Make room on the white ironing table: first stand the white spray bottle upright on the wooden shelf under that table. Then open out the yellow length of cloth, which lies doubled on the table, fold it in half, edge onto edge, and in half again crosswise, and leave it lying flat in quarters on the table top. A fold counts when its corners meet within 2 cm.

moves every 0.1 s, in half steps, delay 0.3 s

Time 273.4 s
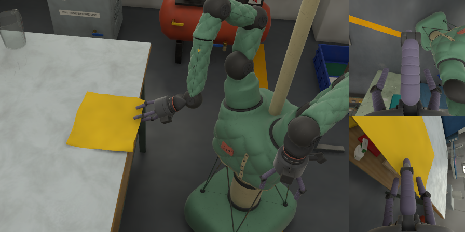C547 R474801526414550508450413505052e546696563 L586746409500600500436500577102e653668462

R500496502500500500460
hold
R500498502500500500460
R500498502500500500472
hold
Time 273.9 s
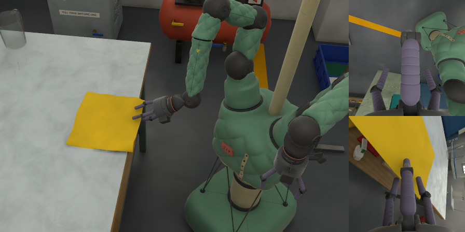C547 R474801526414550508450413505035e545696563 L586746409500600500436500577102e653668462

hold
hold
hold
hold
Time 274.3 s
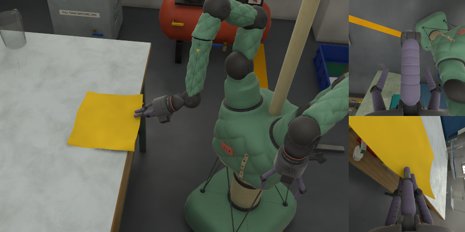C547 R473800526413549509452413505009e546696564 L586746409500600500436500577102e653668462

R506508501499500496497
hold
R506510501501500496497
hold
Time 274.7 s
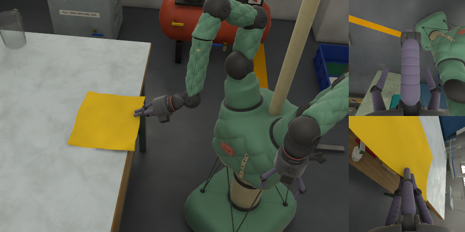C547 R473800526413548509452412505008e546696563 L586746409500600500436500577102e653668462

R506510501
hold
hold
hold
